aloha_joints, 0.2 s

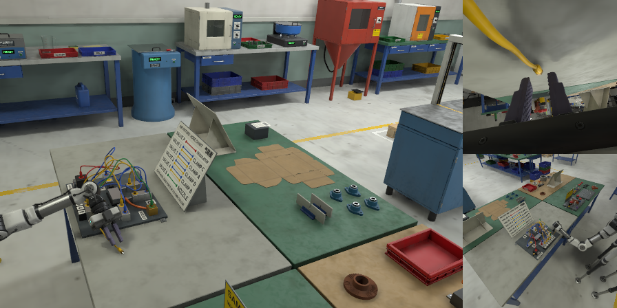R joints -67 39 59 89 -80 -86 -118, 783 83 37, 31 -70 -64, 92 40 0, 22. Torso joints 685. Base. Camera 687 -1203 1003, 36 83 -43, 93 -37 5
[-1.162, 0.681, 1.038, 1.555, -1.402, -1.497, -2.056, 0.20, 0.685, 0.000, 0.000, 0.000]

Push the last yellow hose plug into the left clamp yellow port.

[-1.146, 0.669, 1.044, 1.542, -1.391, -1.483, -2.042, 0.20, 0.685, 0.000, 0.000, 0.000]
